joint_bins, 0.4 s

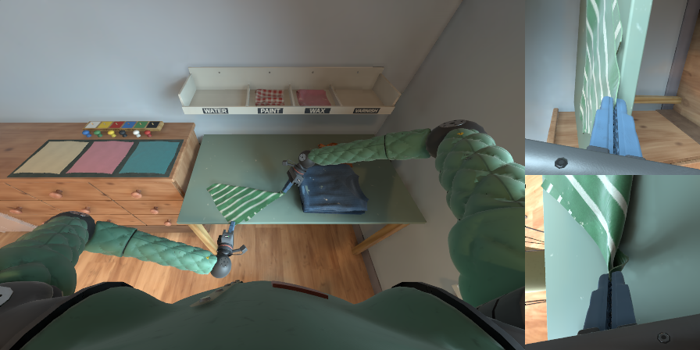R joints 76 37 -120 88 127 -48 -64, 662 -123 807, -38 49 -78, 92 11 -38, 2. L joints 40 44 -116 114 -52 -85 24, 480 151 768, 96 -10 -28, -27 10 -96, 2. Torso joints 869. Base. Head 0 52. Camera 139 0 1620, 61 0 -79, 0 -100 0

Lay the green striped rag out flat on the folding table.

128 128 128 128 128 128 128 7 128 128 128 129 128 128 127 0 128 128 128 128 128 128
